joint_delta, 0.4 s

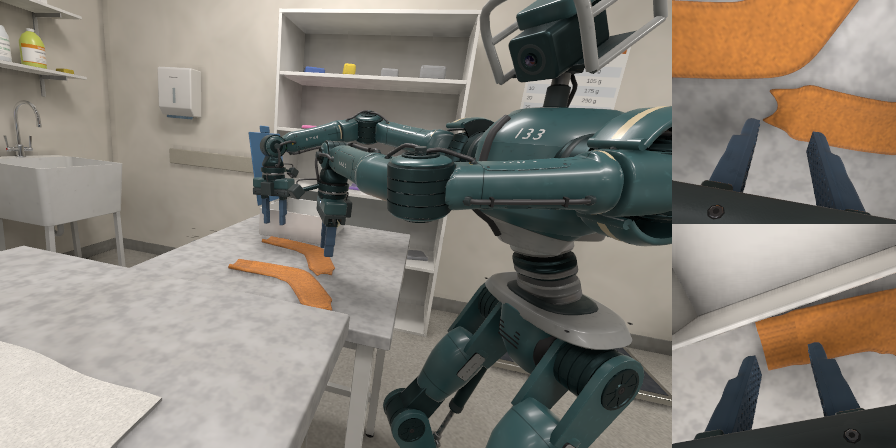R joints 108 54 -124 75 -71 77 -43, 510 -405 927, -6 4 -100, -84 54 7, 40. L joints 82 -12 -86 72 81 -89 83, 400 -166 928, 0 -7 -100, -1 -100 7, 41. Torso joints 386. Base. Camera 558 571 1177, -22 -94 -25, -97 21 9

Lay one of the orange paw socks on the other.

R497499500493501499499500 B500500500
